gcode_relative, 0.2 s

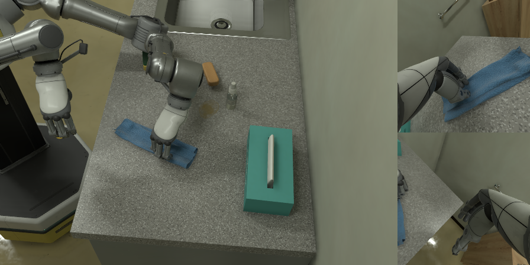R 562 85 157, 1 -1 -100, 87 -50 1, 58, tips 8 -12 132, 25 62 135, 7 61 135, -11 62 132. L 686 284 18, 0 0 -100, -38 92 0, 12, tips 16 -36 134, 24 -65 135, 7 -65 135, -11 -66 131. Camera 1247 -91 1003, -44 40 -81, 65 76 2

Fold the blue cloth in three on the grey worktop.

T2 G91 G1 X-0.5 Y0.7 Z0.2 A0.0 B0.0 C0.0 S17.4
T2 M100 (thumb) -0.7 3.2 0.2
T2 M100 (index) 1.0 -2.9 0.9
T2 M100 (middle) -1.1 -3.8 0.9
T2 M100 (ring) 0.0 -3.5 0.0
